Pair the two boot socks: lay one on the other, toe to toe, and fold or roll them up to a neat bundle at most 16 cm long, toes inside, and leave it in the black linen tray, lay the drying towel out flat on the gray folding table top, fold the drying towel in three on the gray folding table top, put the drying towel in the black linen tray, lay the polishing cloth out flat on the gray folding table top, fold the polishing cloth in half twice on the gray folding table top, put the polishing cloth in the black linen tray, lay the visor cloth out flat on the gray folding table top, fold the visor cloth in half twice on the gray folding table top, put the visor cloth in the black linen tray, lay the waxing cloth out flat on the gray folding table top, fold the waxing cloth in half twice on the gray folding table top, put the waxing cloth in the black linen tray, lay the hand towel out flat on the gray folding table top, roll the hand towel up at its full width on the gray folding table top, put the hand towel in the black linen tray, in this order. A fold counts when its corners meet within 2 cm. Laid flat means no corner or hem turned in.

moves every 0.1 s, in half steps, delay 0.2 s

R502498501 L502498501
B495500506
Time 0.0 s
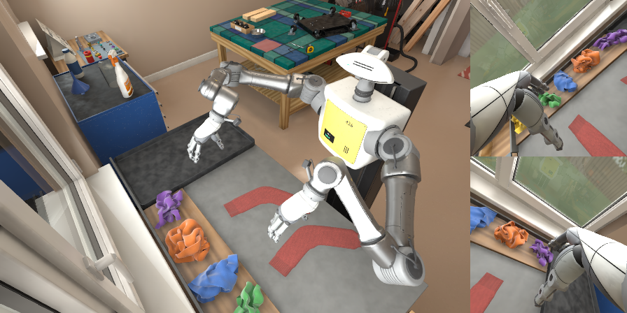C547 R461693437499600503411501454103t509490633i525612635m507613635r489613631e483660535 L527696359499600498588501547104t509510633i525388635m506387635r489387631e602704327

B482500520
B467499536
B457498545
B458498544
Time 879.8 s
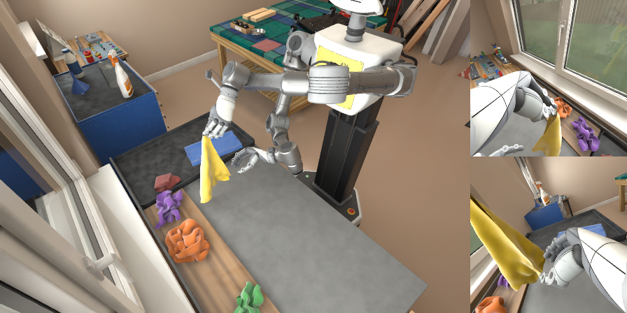C547 R486720441424552462456500590032t515527634i525575635m507575635r489575632e538725517 L464661434444582490484501599000t517456635i525448635m507449636r489448631e556605411

R491506496e487496498 Lt502478491
R486510495 Lt502478491
R482512495e478492500 Lt502478491
R480514493e476488500 Lt502478491
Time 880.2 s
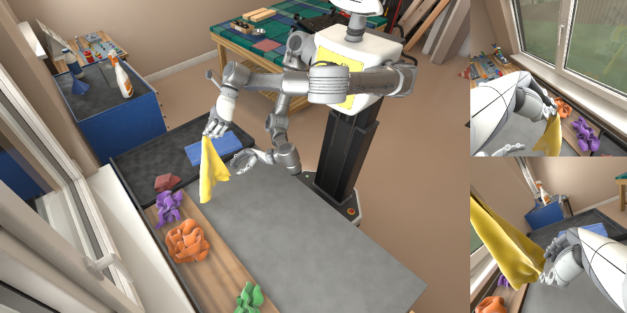C547 R484721440423552462456500590032t515527634i525575635m507575635r489575632e537724517 L464661434444582490484501599000t517456635i525448635m507449636r489448631e556605412

R481512492 Lt502478491
R483512493 Lt502478491
R487512494 Lt502478491
R489508495 Lt502478491
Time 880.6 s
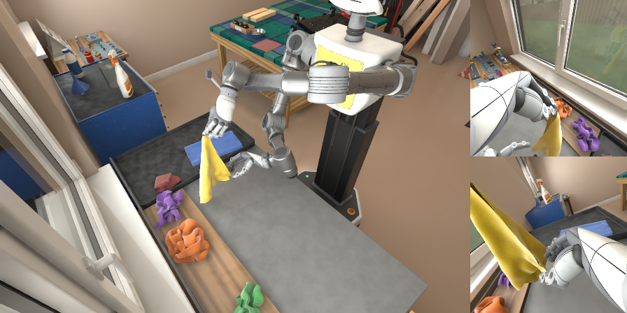C547 R479724438423552462456500590032t515527634i525575635m507575635r489575632e534723517 L464661434444582490484501599000t517456635i525448635m507449636r489448631e556605411

R495504497 Lt502478491
Lt502478491
Lt502478491
Lt502478491
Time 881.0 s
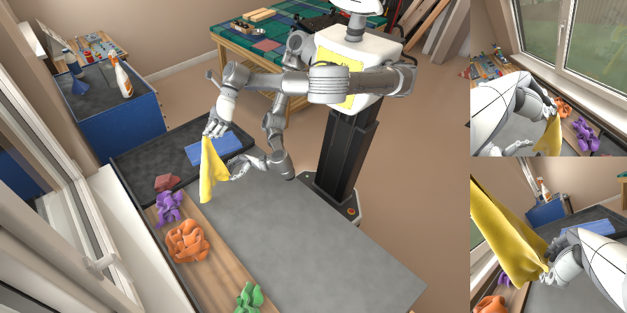C547 R477726437424552462456500590032t515527634i525575635m507575635r489575632e533722516 L464661434444582490484501599000t517456635i525448635m507449636r489448631e556605411

Lt502478491
Lt502478491
Rt500501500r500499500 Lt502478491
Rt501505500i500496500m500497500r500495500 Lt502478491
Rt501506500i500495500m500496500r500494500 Lt502478491
Rt501506500i500495500m500496500r500494500 Lt502478491
Rt501505500i500495500m500496500r500494500 Lt502478491
Rt501504500i500495500m500496500r500494500 Lt502478491
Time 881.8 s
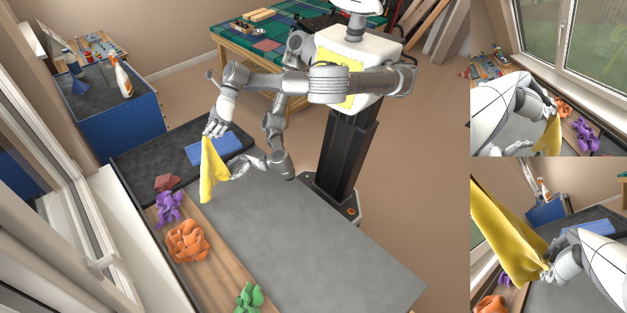C547 R477726437424552462456500590024t515531634i525571635m507572635r489570632e533722516 L464661434444582490484501599000t517456635i525448635m507449636r489448631e556605411

Rt501504500i500495500m500496500r500494500 Lt502478491
Rt501504500i500495500m500496500r500494500 Lt502478491
Rt501504500i500495500m500496500r500494500 Lt502478491
Rt501504500i500495500m500496500r500494500 Lt502478491
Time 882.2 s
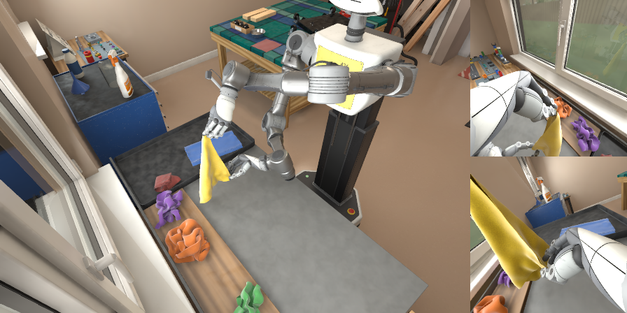C547 R477726437424552462456500590013t516537634i525565636m506567635r489563632e533722516 L464661434444582490484501599000t517456635i525448635m507449636r489448631e556605411

Rt501504500i500494500m500496500r500494500 Lt502478491
Rt501504500i500494500m500496500r500494499 Lt502478491
Rt501504500i500494500m500496500r500495499 Lt502478491
Rt501504500i500494499m500495500 Lt502478491
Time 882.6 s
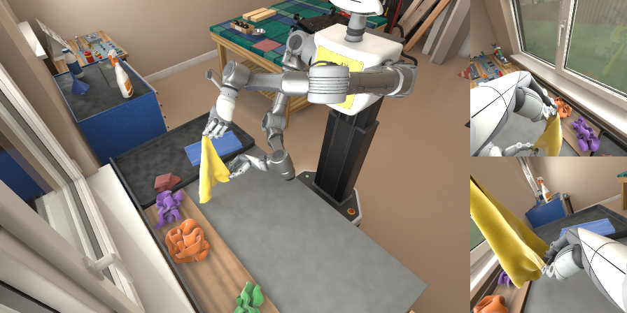C547 R477726437424552462456500590003t517541634i525559636m506562635r489555632e533722516 L464661434444582490484501599000t517456635i525448635m507449636r489448631e556605411

Rt501505500i500494498m500495500 Lt502478491
Rt501506500m500495500 Lt502478491
Rt501507500i499496499m500495500 Lt502478491
Rt501503499m500494500 Lt502478491
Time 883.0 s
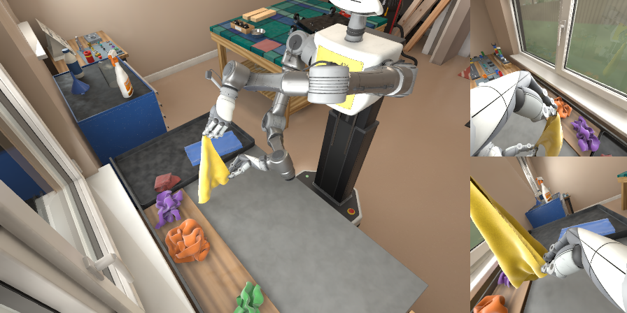C547 R477726437424552462456500590000t517543635i526555636m507557636r489551631e533722516 L464661434444582490484501599000t517456635i525448635m507449636r489448631e556605411

Rt501509497m500497499 Lt502478491
Rt502514495i498493497m500496497 Lt502478491
Rt502518495i498492497 Lt502478491
Rt502517495m499496498 Lt502478491
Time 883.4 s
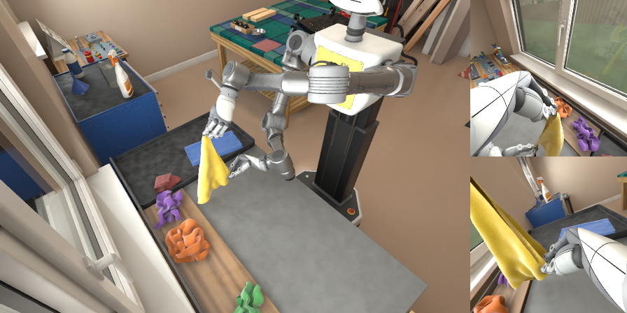C547 R477726437424552462456500590000t517543636i526554636m507554636r489551631e533722516 L464661434444582490484501599000t517456635i525448635m507449636r489448631e556605411

Rt502516495 Lt502478491
Rt502515495 Lt502478491
Rt502515495 Lt502478491
Rt502515495 Lt502478491
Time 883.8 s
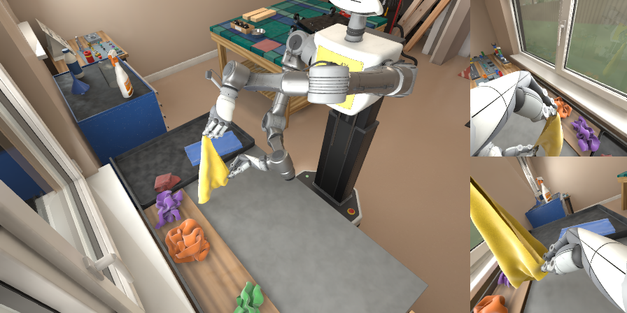C547 R477726437424552462456500590000t517545636i527555636m506555636r489551631e533722516 L464661434444582490484501599000t517456635i525448635m507449636r489448631e556605411

Rt502515495 Lt502478491
Rt502515495 Lt502478491
Rt502518494i496490496m500495497 Lt502478491
Rt503524490i495486494m500493496 Lt502478491
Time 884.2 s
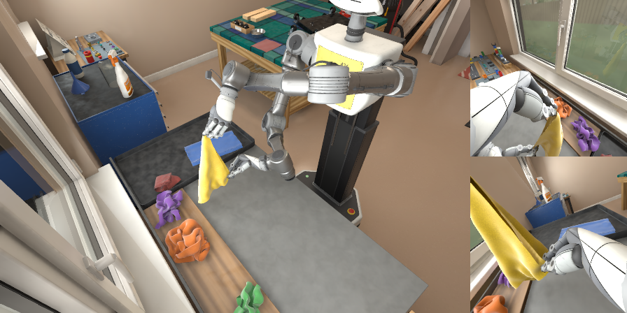C547 R477726437424552462456500590000t518545636i527555636m506555636r489551631e533722516 L464661434444582490484501599000t517456635i525448635m507449636r489448631e556605411

Rt503525490 Lt502478491
Rt503524490 Lt502478491
Rt503524491 Lt502478491
Rt503524491 Lt502478491
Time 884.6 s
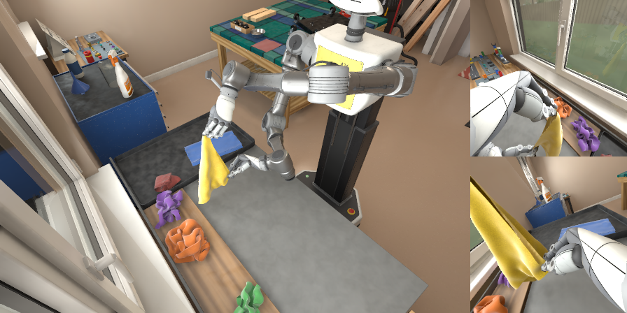C547 R477726437424552462456500590000t518546635i525555636m507555636r489551631e533722516 L464661434444582490484501599000t517456635i525448635m507449636r489448631e556605411

Rt503524491 Lt502478491
Rt503524490 Lt502478491
Rt503524490 Lt502478491
Rt503524490 Lt502478491
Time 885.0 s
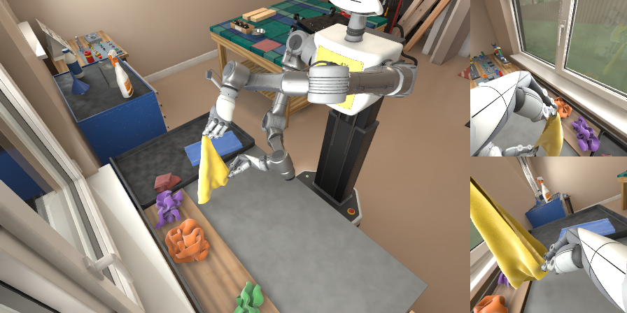C547 R477726437424552462456500590000t518547635i525555636m507555635r489551631e533722516 L464661434444582490484501599000t517456635i525448635m507449636r489448631e556605411

Rt503524491 Lt502478491
Rt503524491 Lt502478491
Rt503524491 Lt502478491
Rt503524490 Lt502478491
Rt503523491 Lt502478491
R499496504501496498500t503523491 L505498496500502500500t502478491
R496492509502490497500t503523491 L510500490500506500500t502478491
R494488515505482496500t503523491e498514530 L515502481498512499500t502478491
R491488520506478495500t503523491 L522504476498516499500t502478491
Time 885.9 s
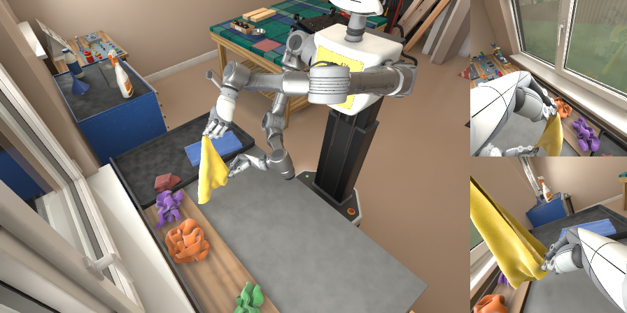C547 R477726437425553461454500589000t518547635i526556636m507555636r489551631e533722516 L464661433444583491485501599000t517456635i525448635m507449636r489448631e556605411

R490484522506476495500t503523491 L524504473501516498500t502478491
R490482522506474495500t503523491 L523504470501516498500t502478491
R490482522509474494500t503523491 L521506470500518497500t502478491
R488482521509476494500t503523491 L519508472498518499500t502478491e535502461
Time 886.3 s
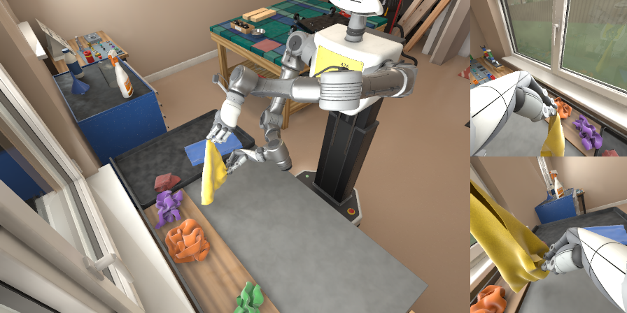C547 R475724441434558452440498580000t518547635i526556636m507555636r489551631e531725525 L468662428445583497496501600000t517456635i525448635m507448636r489448631e562605403

R489482519506476495500t503523491 L519508472500518500500t502478491
R490482518506474495500t503523491 L518506474501518498500t502478491
R490480515507474493500t503523491 L518506474501516498500t502478491
R490480515507474493500t503523491 L518506474501516498500t502478491
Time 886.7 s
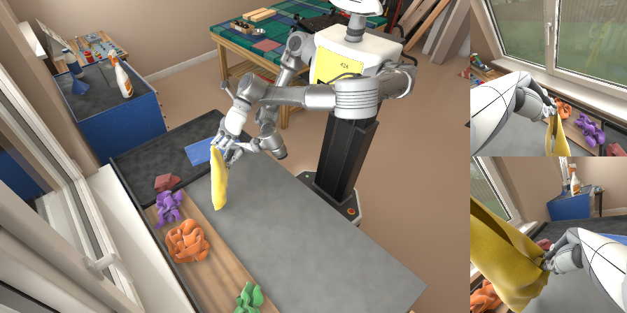C547 R473721444447564444426497567000t518547635i526556636m507555636r489551631e526726534 L472664422445584504509502600000t517456635i525448635m507448636r489448631e570605395

R491480513507474493500t503523491e467488533 L517508473500518497500t502478491
R492480514509476494500t503523491 L517508475498518499500t502478491
R492478511509476494500t503523491 L517506475500516500500t502478491
R493478507507474493500t503523491 L516506477501516498500t502478491e533504474
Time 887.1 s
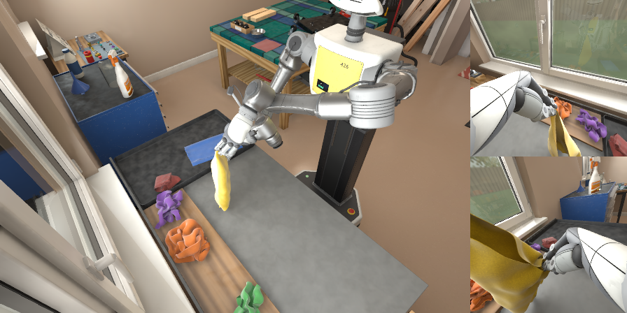C547 R472717447462570440415498552000t518547635i526556636m507555636r489551631e520725542 L475666416448585510522502598000t517456635i526448635m507447636r489448631e577607388

R495476504507474493500t503523491 L516506477501518498500t502478491
R495476504509474494500t503523491 L516506477498518499500t502478491
R495478504511476498500t503523491 L517510475498516499500t502478491
R496476502512476501500t503523491e459476513 L516508477498514499500t502478491
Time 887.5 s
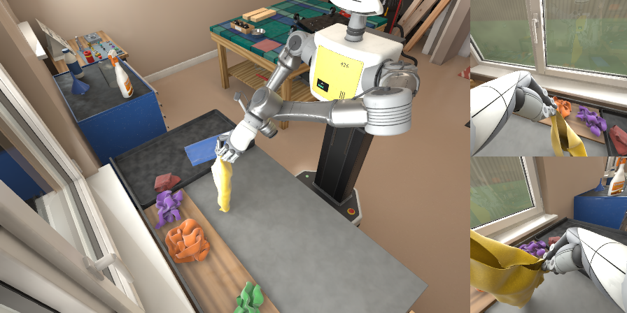C547 R471713448476575438406499535000t518547635i526556636m507555636r489551631e514721547 L478668411450585517534501594000t517456635i526448635m507447636r489448631e585607382

R496476499512476501500t503523491 L515508479500514500500t502478491
R494476498513476502500t503523491 L512508479500514500500t502478491
R492474497513476502500t503523491 L513508478498514499500t502478491
R491476496513476502500t503523491 L516510477498514499500t502478491e524504487
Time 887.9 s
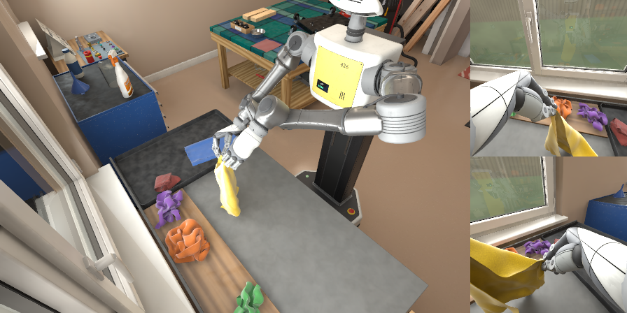C547 R470709448487581442402497518000t518547635i526556636m507555636r489551631e506717550 L481670407453586521543502590000t517456635i526448635m507447636r489448631e592610377

R490474493513476502500t503523491 L515510479498516499500t502478491
R487474494513476502500t503523491 L512508479498514499500t502478491
R486472492513476502500t503523491 L512510479500514497500t502478491
R483472493513476502500t503523491 L512510479500514500500t502478491
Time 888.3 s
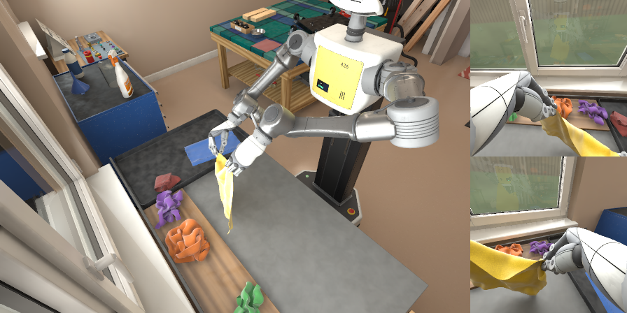C547 R469705447495586449400494500000t518547635i526556636m507555635r489551631e499710550 L484672402456587525553502585000t517456635i526448635m507447636r489448631e598611374

R484472491513476502500t503523491 L512512479500514500500t502478491
R484472489513476502500t503523491 L513512478498514499500t502478491
R484472489513476502500t503523491 L512510479498514499500t502478491
R481470489513478502500t503523491e464450492 L511510481498514499500t502478491
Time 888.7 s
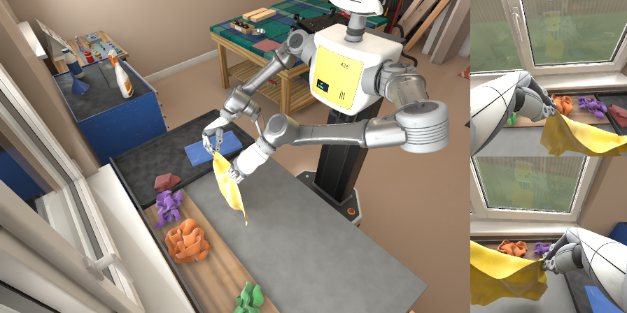C547 R465700445502591458402494482000t518548635i526556636m507555635r489551631e492702550 L486675397460587529561502579000t517456635i526448635m507447636r489448631e603612372

R481470489513476502500t503523491 L513512482498514499500t502478491
R482470487513476502500t503523491 L513512482500514500500t502478491
R481470485513476502500t503523491 L510512482501514498500t502478491
R479468485513476502500t503523491 L508512481500514497500t502478491
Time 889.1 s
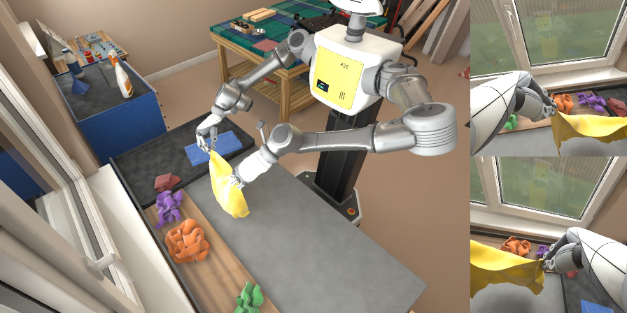C547 R461694443507595468407495464000t518548635i526556636m507555635r489551631e485692548 L488678393464588532569502572000t517456635i526448635m507447636r489448631e607613371

R478468487513476502500t503523491 L509512484498514499500t502478491
R478468487510478502500t503522491 L509514484498514499500t502478491
R482472487509482501500t502522491 L508512486498512499500t502478491e495492504
R487478491508486503500t503522491 L505508489498510499500t502478491
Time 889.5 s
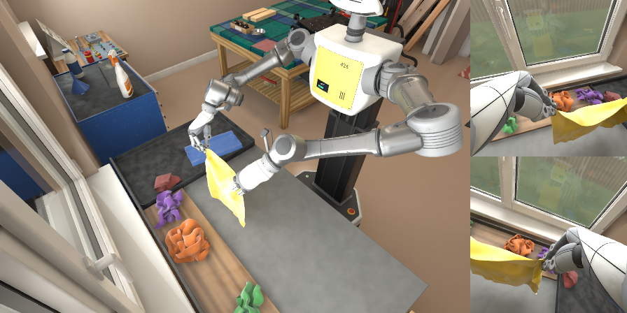C547 R457689440510597480414498448000t518548635i526556636m507555635r489551631e480682544 L490681389469588535576501565000t517456635i526448635m507447636r489448631e609613370

R495486497504490501500t502522491 L503502495t502478491
Rt502522491 Lt502478491
Rt502522491 Lt502478491
Rt502522491 Lt502478491
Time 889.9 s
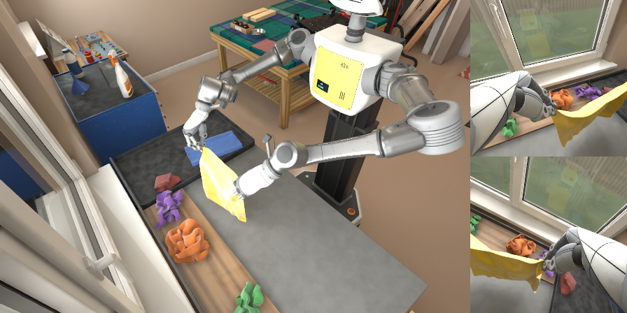C547 R455685438512598486420501441000t518548635i526556636m507555635r489551631e477676541 L491683386471589536580501560000t517456635i526448635m507447636r489448631e609612370

Rt502522491 Lt502478491
Rt502522491 Lt502478491
Rt502522491 Lt502478491
Rt502522491 L502500504t502478491
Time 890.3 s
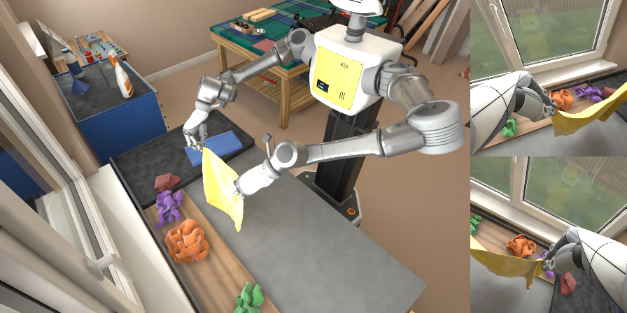C547 R455685438512598485420501441000t518548635i526556636m507555635r489551631e477676541 L491683387471589536580501560000t517456635i526448635m507447636r489448631e610612370

Rt502522491 Lt502478491
Rt502522491 Lt502478491
Rt502522491 Lt502478491
Rt502522491 Lt502478491
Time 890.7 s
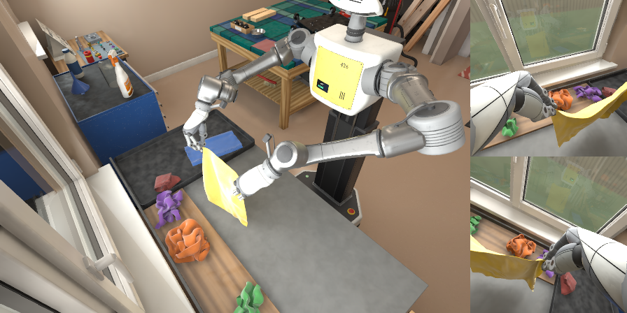C547 R455685438512598485420501441000t518548635i526556636m507555635r489551631e477676541 L491683387471589536580501560000t517456635i526448635m507447636r489448631e610612370

Rt502522491 Lt502478491
Rt502522491 Lt502478491
Rt502522491 Lt502478491
Rt502522491 Lt502478491
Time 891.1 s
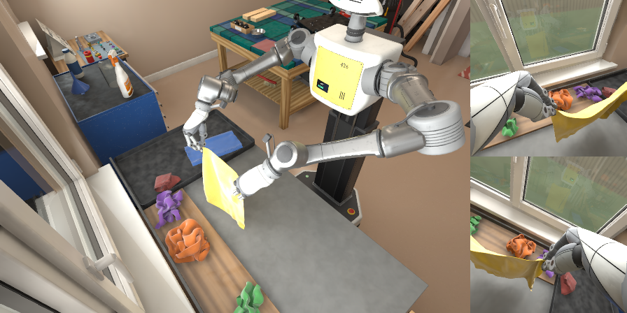C547 R455685438512598485420501441000t518548635i526556636m507555635r489551631e477676541 L491683387471589536580501560000t517456635i526448635m507447636r489448631e610612370

Rt502522491 Lt502478491
Rt502523491 Lt502478491
Rt502523491 Lt502478491
Rt502522491 Lt502478491
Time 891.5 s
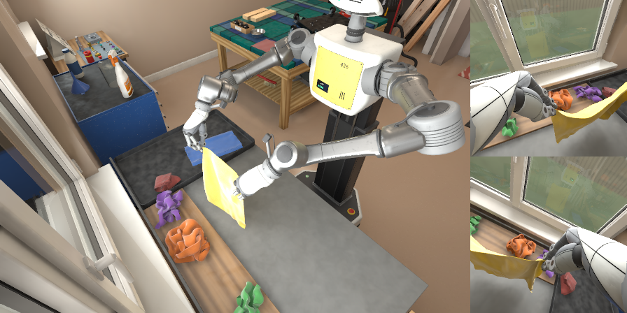C547 R455685438512598485420501441000t518548635i526556636m507555635r489551631e477676541 L491683387471589536580501560000t517456635i526448635m507447636r489448631e610612370

Rt502522491 Lt502478491
Rt502522491 Lt502478491
Rt502522491 Lt502478491
Rt502522491 Lt502478491
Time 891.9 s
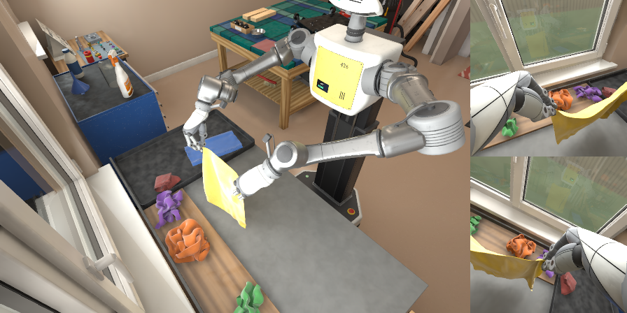C547 R455685438512598485420501441000t518548635i526556636m507555635r489551631e477676541 L491683387471589536580501560000t517456635i526448635m507447636r489448631e610612370

Rt502522491 Lt502478491
R500498500t502522491 L500500503t502478491
R497502498t502522491 L498502499t502478491
R492506497502500501500t502522491 L492506494t502478491
R487512494t502522491 L488514489498500499500t502478491
R481516489502500501500t502522491 L483518486t502478491
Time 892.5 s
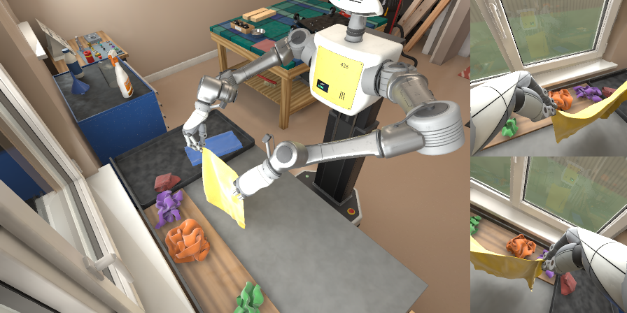C547 R454685438512598485420501441000t518548635i526556636m507555635r489551631e477676541 L490683387471589536580501560000t517456635i526448635m507447636r489448631e609612370

R478518490500500503500t502522491 L481518485497500500500t502478491
R477518491500500503500t502522491 L483518483497500500500t502478491
R477518491502500501500t502522491 L484518484497500498500t502478491
R478516490502500501500t502522491 L486516485t502478491
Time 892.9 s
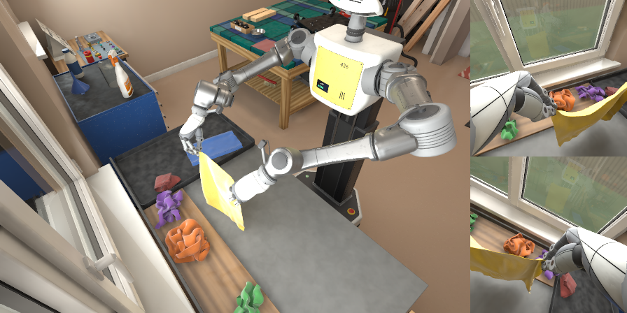C547 R450689435511599487420501441000t518548635i526556636m507555635r489551631e477676539 L487687383472589535580501560000t517456635i526448635m507447636r489448631e605614371

R483514493500500503500t502522491 L487512491t502478491
R490510498500500503500t502522491 L491508491497500500500t502478491
R497506500t502522491 L495502497t502478491
R502500501t502522491 Lt502478491
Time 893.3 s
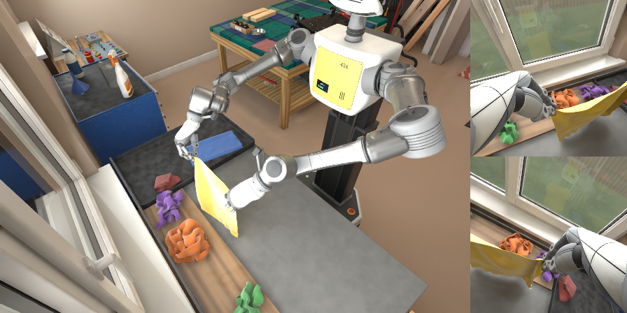C547 R445693433510599488420501441000t518548635i526556636m507555635r489551631e478676537 L483691380473590534580501560000t517456635i526448635m507447636r489448631e601616372

Rt502522491 Lt502478491
Rt502522491 Lt502478491
Rt502522491 Lt502478491
Rt502522491 Lt502478491
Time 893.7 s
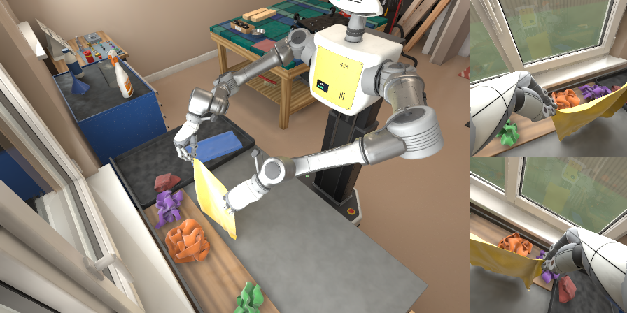C547 R445694433509599488419500441000t518548635i526556636m507555635r489551631e478676536 L482691379473590533580502560000t517456635i526448635m507447636r489448631e600617372

Rt502522491 Lt502478491
Rt502522491 Lt502478491
Rt502522491 Lt502478491
Rt502522491 Lt502478491
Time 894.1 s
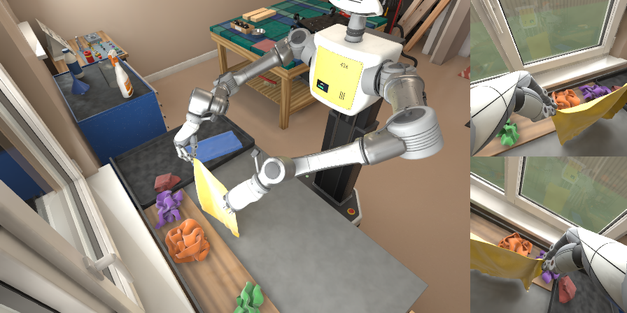C547 R444694433509599488419500441000t518548635i526556636m507555635r489551631e478676536 L482691379473590533580502560000t517456635i526448635m507447636r489448631e600617372

Rt502522491 Lt502478491
Rt502522491 Lt502478491
Rt502522491 Lt502478491
Rt502522491 Lt502478491
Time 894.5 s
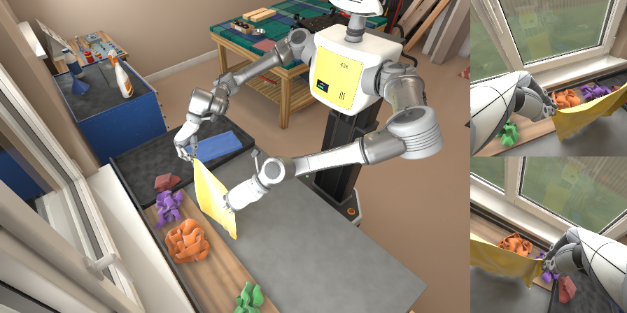C547 R445694433509599488419500441000t518548635i526556636m507555635r489551631e478676536 L482691379473590533580502560000t517456635i526448635m507447636r489448631e600617372

Rt502522491 Lt502478491
Rt502522491 Lt502478491
Rt502522491 Lt502478491
Rt502522491 Lt502478491
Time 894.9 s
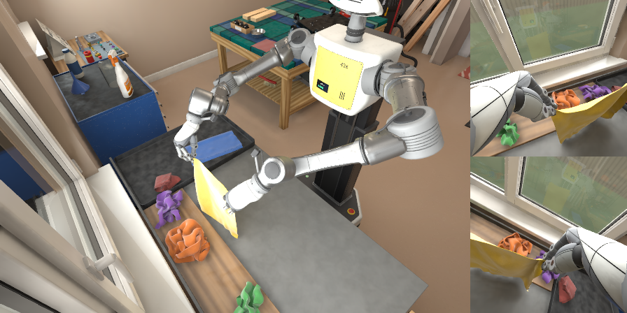C547 R445694433509599488419500441000t518548635i526556636m507555635r489551631e478676536 L482691379473590533580502560000t517456635i526448635m507447636r489448631e600617372

Rt502522491 Lt502478491
Rt502522491 Lt502478491
Rt502522491 Lt502478491
Rt502522491 Lt502478491
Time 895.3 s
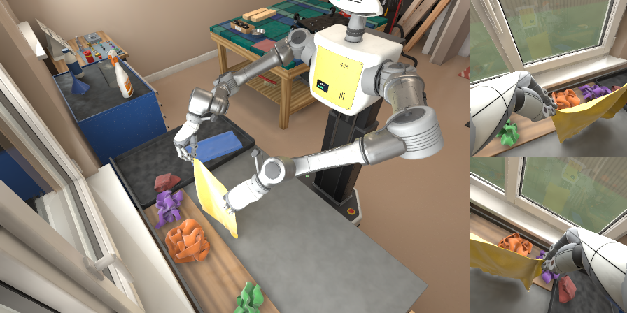C547 R445694433509599488419500441000t518548635i526556636m507555635r489551631e478676536 L482691379473590533580502560000t517456635i526448635m507447636r489448631e600617372

Rt502522491 Lt502478491
Rt502522491 Lt502478491
Rt502522491 Lt502478491
Rt502522491 Lt502478491
Rt502522491 Lt502478491
Rt502522491 Lt502478491
Rt502522491 Lt502478491
Rt502522491 Lt502478491
Rt502522491 Lt502478491
Rt502522491 Lt502478491
Rt502522491 Lt502478491
Rt502522491 Lt502478491
Rt502522491 Lt502478491
Rt502522491 Lt502478491
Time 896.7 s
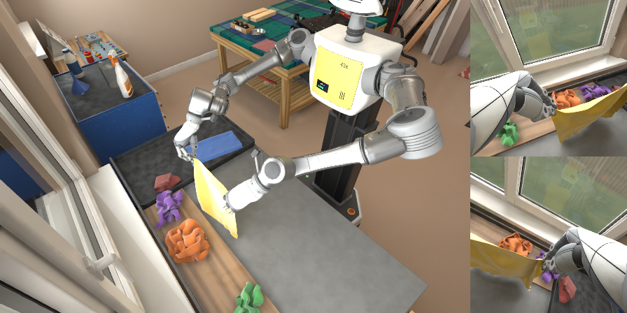C547 R445694433509599488419500441000t518548635i526556636m507555635r489551631e478676536 L482691379473590533580502560000t517456635i526448635m507447636r489448631e600617372

Rt502522491 Lt502478491
Rt502522491 Lt502478491
Rt502522491 Lt502478491
Rt502522491 Lt502478491
